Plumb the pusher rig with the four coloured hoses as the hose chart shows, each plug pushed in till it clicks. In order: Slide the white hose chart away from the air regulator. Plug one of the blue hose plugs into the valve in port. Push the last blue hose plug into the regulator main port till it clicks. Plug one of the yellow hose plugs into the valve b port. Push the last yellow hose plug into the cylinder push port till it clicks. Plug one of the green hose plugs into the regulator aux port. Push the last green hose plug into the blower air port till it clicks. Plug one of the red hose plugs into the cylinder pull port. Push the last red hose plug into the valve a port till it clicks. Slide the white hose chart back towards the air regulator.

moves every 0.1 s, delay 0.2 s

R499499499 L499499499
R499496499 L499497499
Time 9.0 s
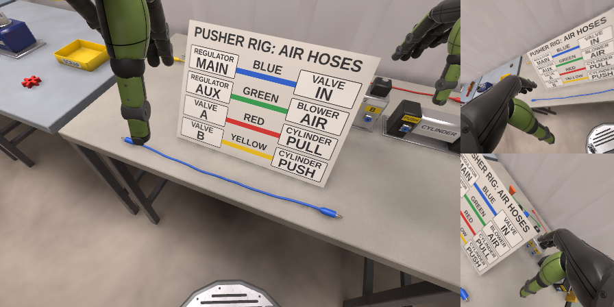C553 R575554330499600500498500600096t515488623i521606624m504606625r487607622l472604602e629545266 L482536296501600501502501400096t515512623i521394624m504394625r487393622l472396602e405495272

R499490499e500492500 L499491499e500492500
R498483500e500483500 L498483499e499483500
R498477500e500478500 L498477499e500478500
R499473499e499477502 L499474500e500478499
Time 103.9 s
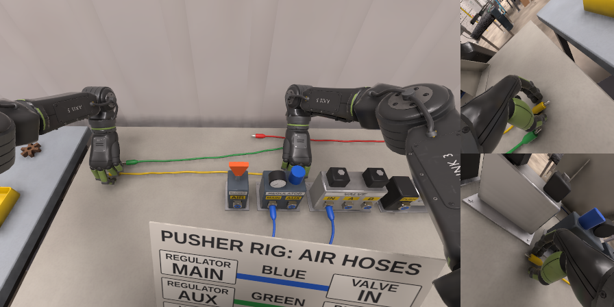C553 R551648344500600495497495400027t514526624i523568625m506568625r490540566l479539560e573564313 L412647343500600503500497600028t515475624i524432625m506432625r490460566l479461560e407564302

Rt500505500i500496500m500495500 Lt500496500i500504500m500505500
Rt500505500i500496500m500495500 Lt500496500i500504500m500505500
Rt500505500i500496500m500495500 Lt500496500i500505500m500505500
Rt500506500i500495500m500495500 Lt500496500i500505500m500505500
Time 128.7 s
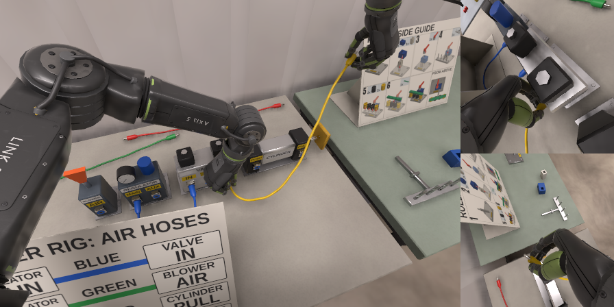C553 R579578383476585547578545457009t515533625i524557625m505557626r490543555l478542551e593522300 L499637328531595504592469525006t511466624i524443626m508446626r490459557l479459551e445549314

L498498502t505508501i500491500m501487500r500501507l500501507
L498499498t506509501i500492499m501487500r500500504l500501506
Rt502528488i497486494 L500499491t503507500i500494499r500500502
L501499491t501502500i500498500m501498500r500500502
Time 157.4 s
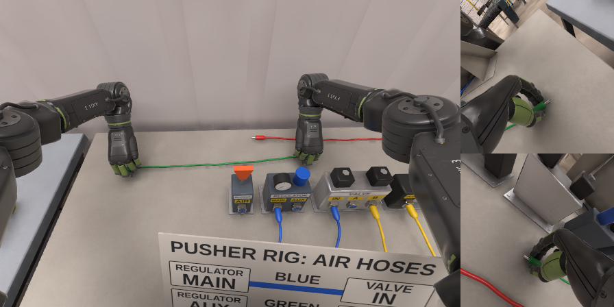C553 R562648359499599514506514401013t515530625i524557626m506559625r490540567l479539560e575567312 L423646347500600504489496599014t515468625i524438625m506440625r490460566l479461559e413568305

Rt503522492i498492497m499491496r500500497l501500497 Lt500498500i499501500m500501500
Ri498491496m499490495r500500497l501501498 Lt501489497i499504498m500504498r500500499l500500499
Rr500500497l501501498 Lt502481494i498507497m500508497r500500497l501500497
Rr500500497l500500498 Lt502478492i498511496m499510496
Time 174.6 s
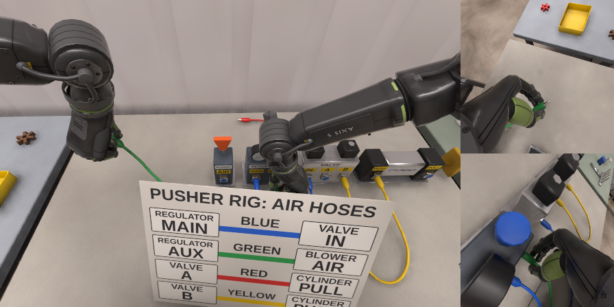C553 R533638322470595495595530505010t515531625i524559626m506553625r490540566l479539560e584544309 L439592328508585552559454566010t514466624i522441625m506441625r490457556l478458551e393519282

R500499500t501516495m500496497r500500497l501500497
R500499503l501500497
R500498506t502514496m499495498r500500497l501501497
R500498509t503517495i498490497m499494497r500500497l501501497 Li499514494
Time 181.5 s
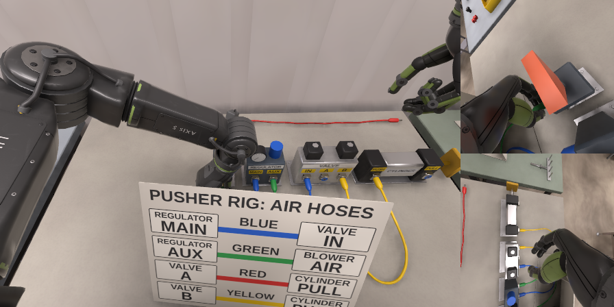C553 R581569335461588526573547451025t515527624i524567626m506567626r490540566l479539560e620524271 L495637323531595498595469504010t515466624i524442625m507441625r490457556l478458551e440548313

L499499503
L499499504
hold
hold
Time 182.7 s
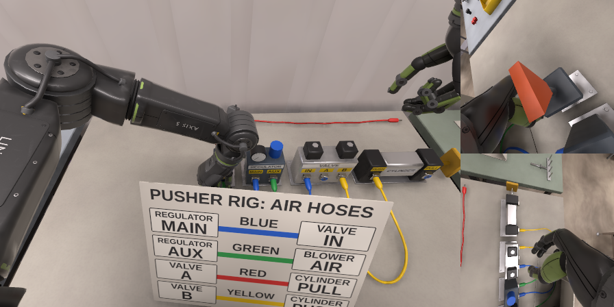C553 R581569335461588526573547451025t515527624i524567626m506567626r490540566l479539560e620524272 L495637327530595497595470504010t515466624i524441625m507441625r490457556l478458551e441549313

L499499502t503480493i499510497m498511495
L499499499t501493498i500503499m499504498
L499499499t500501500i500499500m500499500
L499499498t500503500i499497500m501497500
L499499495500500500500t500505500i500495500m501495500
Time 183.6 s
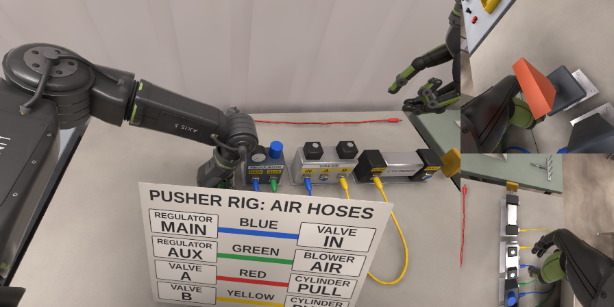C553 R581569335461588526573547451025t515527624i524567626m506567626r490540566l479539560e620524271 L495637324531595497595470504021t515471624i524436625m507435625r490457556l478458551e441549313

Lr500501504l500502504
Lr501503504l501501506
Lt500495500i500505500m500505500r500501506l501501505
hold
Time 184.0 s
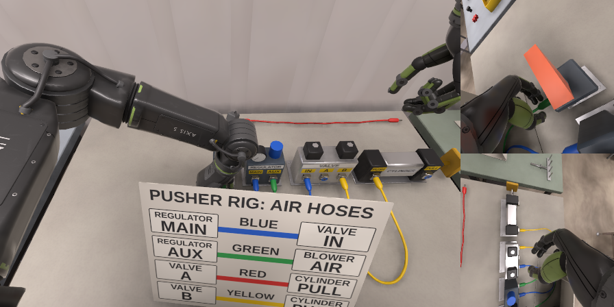C553 R581569335461588526573547451025t515527624i524567626m506567626r490540566l479539560e620524271 L495638322531595497595470504021t515472624i524436625m506435625r490459561l478461555e441549313

Lt500495500i500506500m500505500l500500502
Lt500495500i500506500m500505500
Lt500498500i500501500m500505500
Lt500500499m500505500
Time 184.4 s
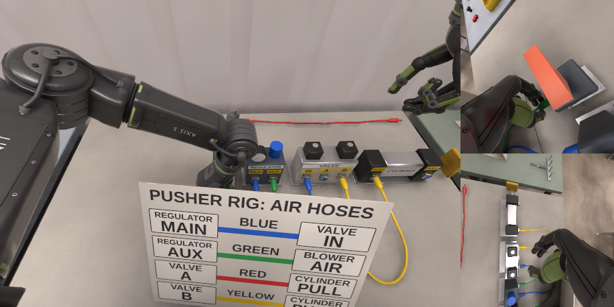C553 R581569335461588526573547451025t515527624i524567626m506567626r490540566l479539560e620524271 L495638322531595497595470504012t515467625i524440626m507441625r490460566l479461559e441549313

Li499500499m500505500
Lm500506500
Lt501494499i499505499m499502499
Lt502486497i499508498m499504497r500500497l501500498
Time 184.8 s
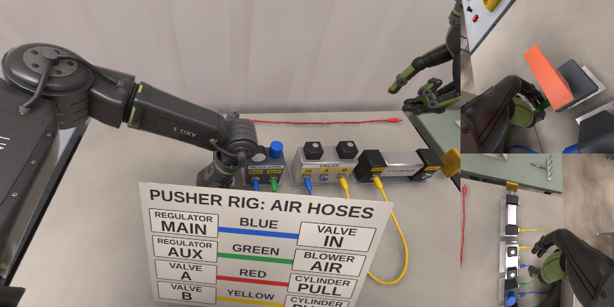C553 R581569335461588526573547451025t515527624i524567626m506567626r490540566l479539560e620524271 L495638322531595497595470504010t515468624i524440626m507446626r490460566l478461560e441549313

Lt502480494i499510497m499507495
Lt503479493i498511496m499509495r500500497l501500497
L499499500r500500497
L499499503t503480493r500500497l501500497
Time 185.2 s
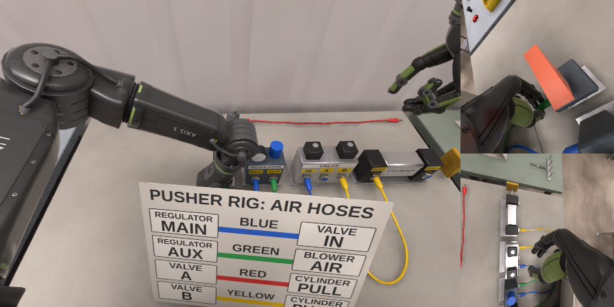C553 R581569335461588526573547451025t515527624i524567626m506567626r490540566l479539560e620524271 L495638322531595497595470504006t514465624i524442626m506446625r490460564l479461558e441549313

L499498506r500500497
L500498508t504477491i498513495m500510494r500500497l500500498
L500497511t505475490i498515495m500512494r500499497l500500498
L500497513t505472488i497516494m500513493l500499498
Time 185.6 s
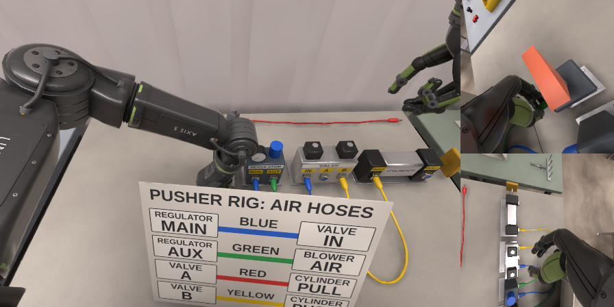C553 R581569335461588526573547451025t515527624i524567626m506567626r490540566l479539560e620524272 L495638323530595496595470504006t513465624i523442626m505446625r490460560l479461555e441549313

L499497515r500499498l500499498
L499497516i497517493m500514492r500499498
L500497515t506472488l500499499
L500497513
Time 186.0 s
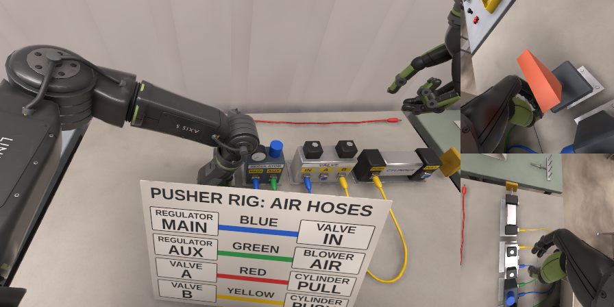C553 R581569336461588527573547451025t515527624i524567626m506567626r490540566l479539560e620524273 L495637325530595495595470504006t512464624i523442626m507446625r490459557l479460552e441550314

Lt506471488r500498499l500499499
hold
hold
L501498512m496514493
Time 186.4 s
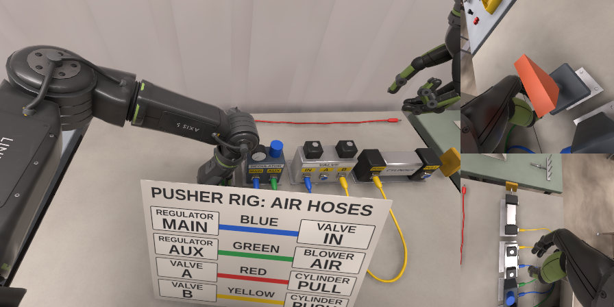C553 R581569336461588527573547451025t515527624i524567626m506567626r490540566l479539560e620524273 L495637325530595495595470504006t512465624i525442626m509446625r490457556l478459551e442550314

L501498510t505479492i497511496m497509495r500501502l500501501
L500498507t504496498i499500498m500497499r500501503l501502506
L499498502t505508501i500493499m502489500r500502508l501502505
L499499499t505509501i500492499m501488500r500501505
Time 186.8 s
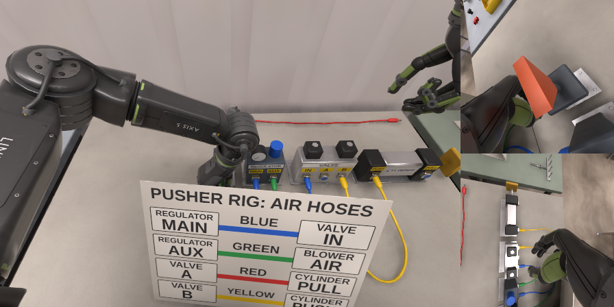C553 R581569335461588526573547451025t515527624i524567626m506567626r490540566l479539560e620524272 L495637325530595496595470504007t510464624i524441626m505444625r490458558l478460553e441549314

L498499495t505509501i499493500m501489500l500500502
L498499492t502504500i499496500m501495500r500500502l500500502
L498498492t500501500i500499500m501500500
R497498497 L499494495i500501500m500502500l500500502
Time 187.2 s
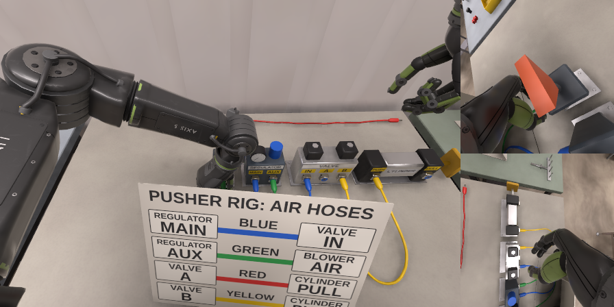C553 R581569335461588526573547450025t515527624i524567626m506567626r490540566l479539560e620524271 L495637323531595497595470504027t516474624i523432625m506431625r490459563l478461557e440549312

R497498498500501500500 L499488498501500500500r500500502
R496498499500502500500 L500479500501499499500
R494498498500503500500 L500471502502498498500l501500501
R492497497500504500500 L499462502502496498500
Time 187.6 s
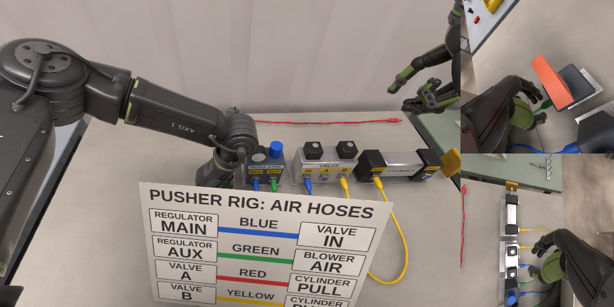C553 R580569335461588527572547449025t515527624i524567626m506567626r490540566l479539560e620524271 L495631323532595499595469505025t515473625i523433625m506433625r491459566l478461559e439546312

R491496496500504500500t500498501i500502500m500502500 L498454502502493497500t500502500i500498500m500498500e488471494
R491496496500505500500t500498501 L496450502501490495500
R491496497500505500500t500498500 L493450502501487495500
R491496497500505500500 L486453502501486495500
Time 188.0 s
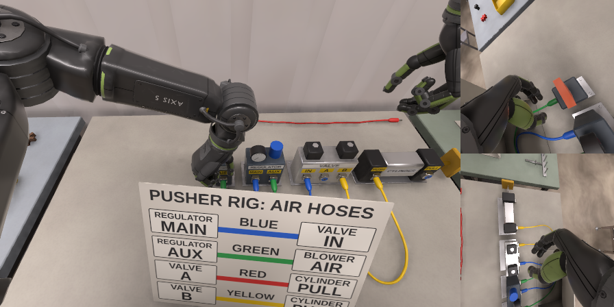C553 R577568334463588529569547445028t515525625i524568626m506568626r490540566l479539560e619523272 L495613324536593505592464513028t515475625i523432625m506432625r491459566l479461560e433534310

R491496497500505500500 L478458502501485496500
R491496497500505500500 L469464502501485497500
R491496497500504500500 L461467501501485497500
R491496497500504499500 L456471500501485498500
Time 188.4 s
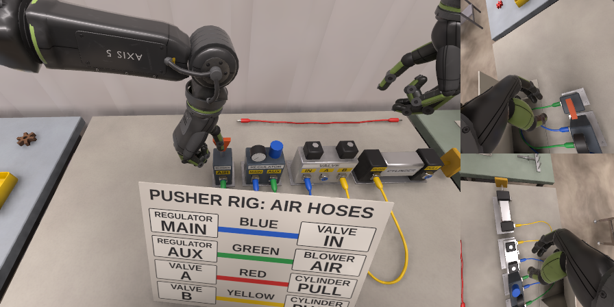C553 R574567333465588532564547439029t515525624i524569626m506569626r490540566l479539560e617521274 L486594326539591515585458532029t515475625i523431625m507431625r491459566l479461560e420525304

R491496497500505499500 L452473501500485499500e462490476
R492497497500505500500 L451475501500485499500
R492497497500504500500 L451475500500485500500
R492497497500504500500 L452475500501485500500
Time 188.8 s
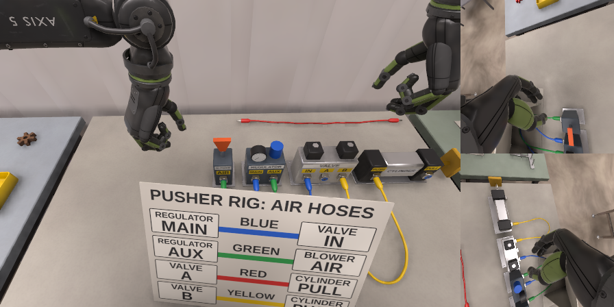C553 R571566333469588535559547434029t515525624i524569626m506569626r490540566l479539560e616520275 L463581327537589526572455552029t515475625i523431625m507431625r491459566l479461560e403521293

R492496497501504500500 L452474501501485500500
R492497497501504500500 L454476501500486500500
R493497497500504500500 L457477501500486500500e481499476
R495497498500504500500 L464481500501488500500
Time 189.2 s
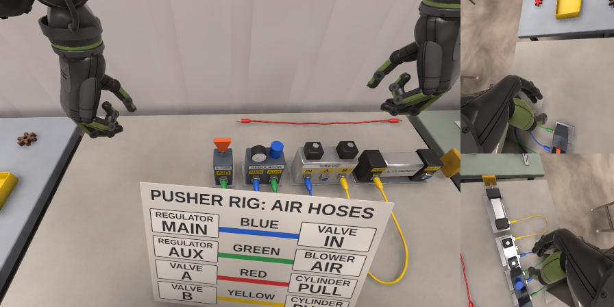C553 R568565332471588537556547432029t515525624i524569626m506569626r490540566l479539560e615518276 L445572328532589533560454565029t515475625i523431625m507431625r491459566l479461560e390522281

R496497498 L472485500501491500500
R497498498500502501500 L481489500500494500500
L488493500500496501500
L495496499
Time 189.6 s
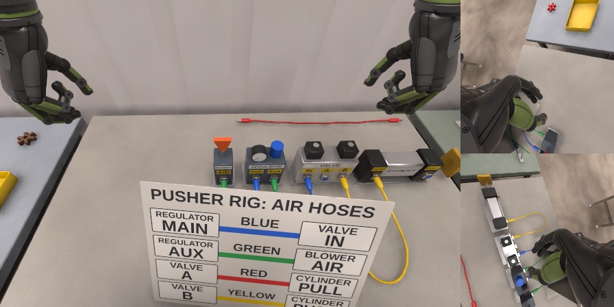C553 R566564332472588538553547429029t515525624i524569626m506569626r490540566l479539560e614517277 L432565329527588538550453573029t515475625i523431625m507431625r491459566l479461560e385522274

hold
hold
hold
hold
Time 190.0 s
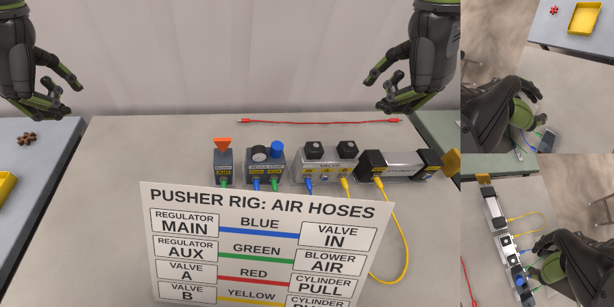C553 R566564332472588538552547429029t515525624i524569626m506569626r490540566l479539560e614517277 L430564328526589539549454574029t515475625i523431625m507431625r491459566l479461560e384521274

hold
L501500499
R501499498
L501499499
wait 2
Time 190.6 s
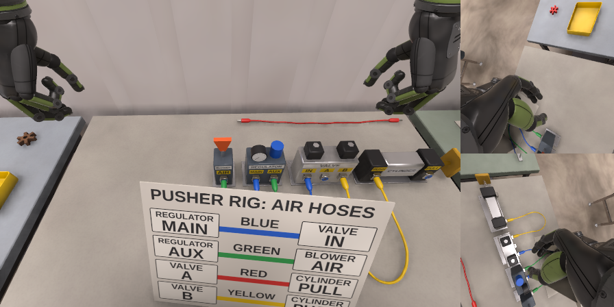C553 R566564331472588538552547429029t515525624i524569626m506569626r490540566l479539560e614517276 L431564329526589539549454574029t515475625i523431625m507431625r491459566l479461560e385521274

hold
B500498500
B502491500
B505482500
B507472500
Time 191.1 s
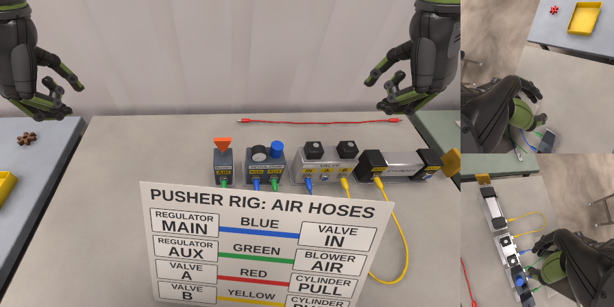C553 R566563331472588538552547429029t515525624i524569626m506569626r490540566l479539560e616517277 L431564329526588539549453574029t515475625i523431625m507431625r491459566l479461560e386521274

L507498501500500500500 B509463499
B511456499
R503500499500500500500 B513450499
L499499498 B514445499
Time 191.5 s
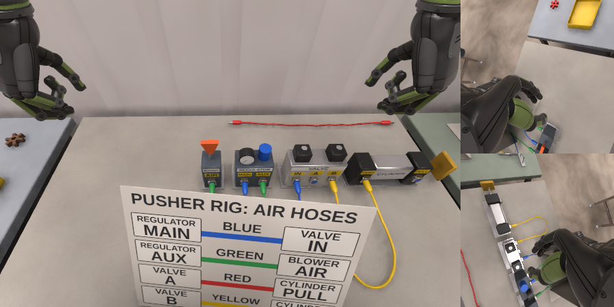C553 R567564332472588538552547429029t515525624i524569626m506569626r490540566l479539560e616518276 L432564329526588539549453574029t515475625i523431625m507431625r491459566l479461560e386521275

B515442500
B516440500
R501499499 B515440499
B515442499
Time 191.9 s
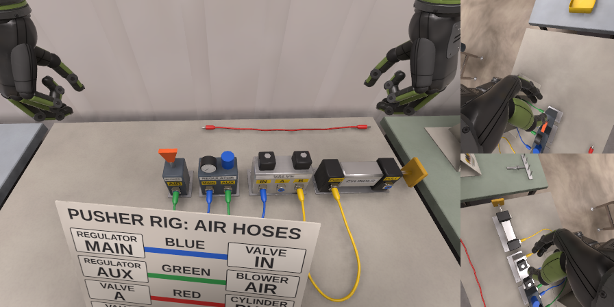C553 R566564332472588538552547429029t515525624i524569626m506569626r490540566l479539560e618517278 L431564329526588539549453574029t515475625i523431625m507431625r491459566l479461560e388522275

B514445499
B513450499
B511456500
L497500498 B510463500
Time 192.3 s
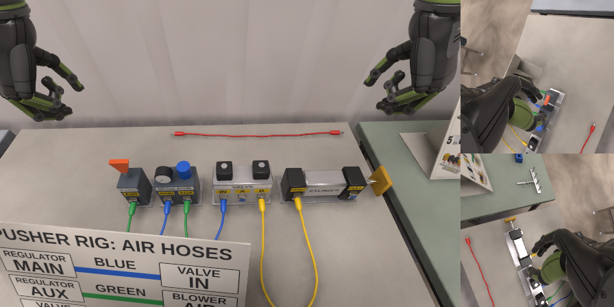C553 R566564331472588538552547429029t515525624i524569626m506569626r490540566l479539560e616517277 L430564328526589539549453574029t515475625i523431625m507431625r491459566l479461560e386522274

B508471500
B505480499
B502489500
hold
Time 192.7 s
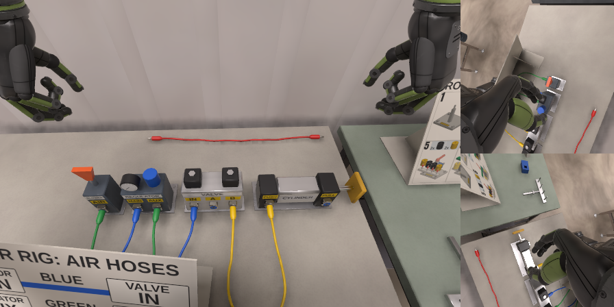C553 R565564331472588538552547429029t515525624i524569626m506569626r490540566l479539560e614517276 L430564328526588539549453574029t515475625i523431625m507431625r491459566l479461560e384522273

hold
hold
hold
hold
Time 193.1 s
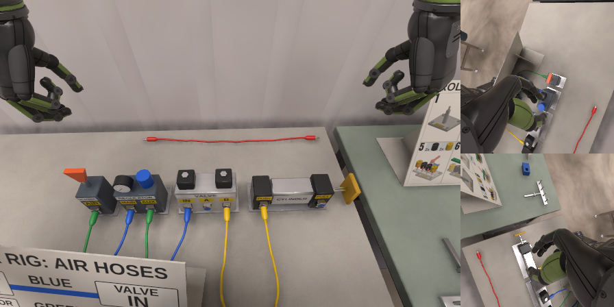C553 R565564331472588538552547429029t515525624i524569626m506569626r490540566l479539560e614517277 L430564328526588539549453574029t515475625i523431625m507431625r491459566l479461560e384522274

hold
hold
hold
hold
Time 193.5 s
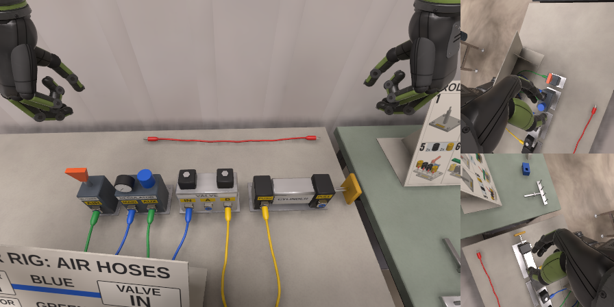C553 R566564331472588538552547429029t515525624i524569626m506569626r490540566l479539560e614517277 L431564329526588539549453574029t515475625i523431625m507431625r491459566l479461560e384522274

hold
R498503503500498499500 L502502503500502501500
R497507507500495498500 L506507508500505502500
R494513514500491497500 L510513516500509503500
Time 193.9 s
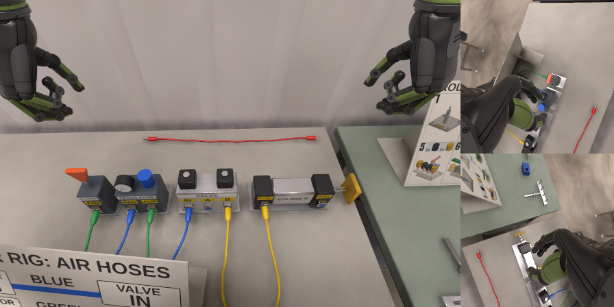C553 R566564332472588538553547429029t515525624i524569626m506569626r490540566l479539560e614517277 L431564329526588539549453573029t515475625i523431625m507431625r491459566l479461560e385522274

R491518521500487495500 L513518523500513505500
R488524527500483494500 L517523530500517507500
R485529531501480493500 L521527535501520508500
R484531534502479492500 L523530537502521508500
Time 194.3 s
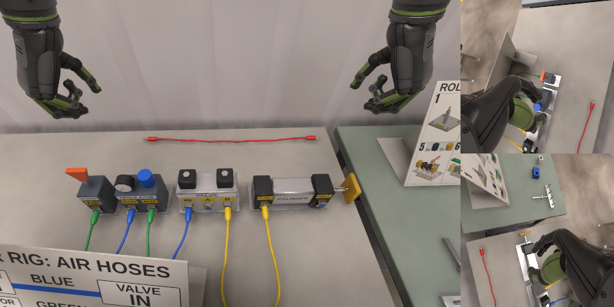C553 R562571339472590533566543439029t515525624i524569626m506569626r490540566l479539560e607518286 L435571337527590534563457565029t515475625i523431625m507431625r491459566l479461560e392522284

R484531534503479492500e472507527 L523530537503522508500
R484531533504479493500 L522530537504522507500
R484531532504479493500 L522530537504521507500e534511525
R484532532505479493500 L522530536505521507500
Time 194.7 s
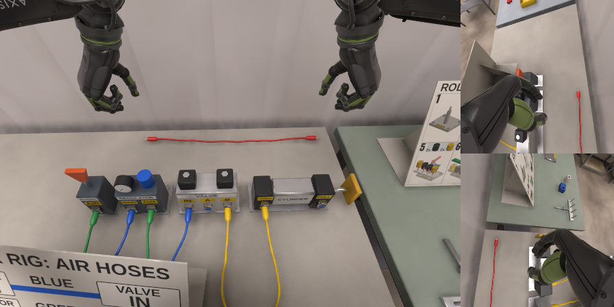C553 R556586354473593526587535464029t515525624i524569626m506569626r490540566l479539560e596522297 L445585353525593527585465539029t515475625i523431625m507431625r491459566l479461560e406527297

R485533533506480494500 L522531536506520507500
R487536531506483495500 L519535533506517506500
R490539527507486496500 L515538529506514504500
R493543522507491497500 L509542523507510502500
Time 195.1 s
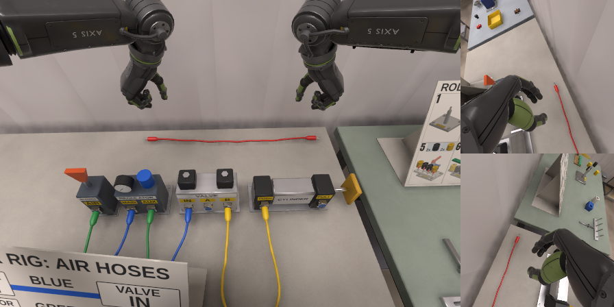C553 R549601369475594524596527495029t515525624i524569626m506569626r490540566l479539560e586530305 L455599370523594525596473509029t515475625i523431625m507431625r491459566l479461560e420534306

R495546518506495499500 L505546519507506501500
R497549515506498500500 L502548515506502501500
R500549513507500500500e485531509 L500548513506500500500
R501542510506501500500e485527507 L499542510506500500500
